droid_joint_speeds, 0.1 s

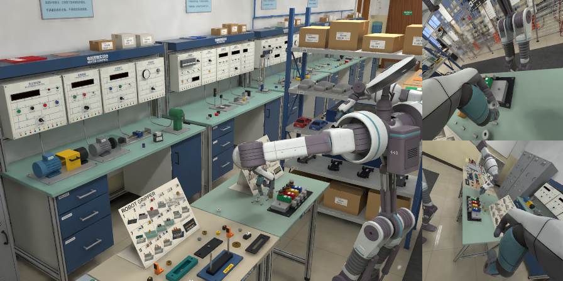R joints 108 74 -96 97 125 -72 -62, 597 -401 384, 0 0 -100, 17 99 0, 22, tips 24 29 133, 25 88 135, 9 54 92. L joints 83 66 -99 101 118 -66 -95, 501 319 106, 0 1 -100, 45 89 1, 8, tips 21 -37 153, 24 -77 155, 9 -54 80. Torso joints 559. Base. Camera -1105 1653 1169, 81 -49 -34, -52 -86 0

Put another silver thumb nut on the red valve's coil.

[0.01, 0.01, 0.01, 0.01, 0.00, 0.00, 0.00, 0.82, 0.000, 0.000, 0.000, 0.000, 0.000, 0.000, 0.000, 0.000, 0.000, 0.19, -0.17, 0.03, 0.31, -0.09, 0.19, 0.66, 1.00, 0.000, 0.000, 0.000, 0.000, 0.000, 0.000, 0.000, 0.000, 0.000, -0.003, 0.000, 0.000, 0.00]
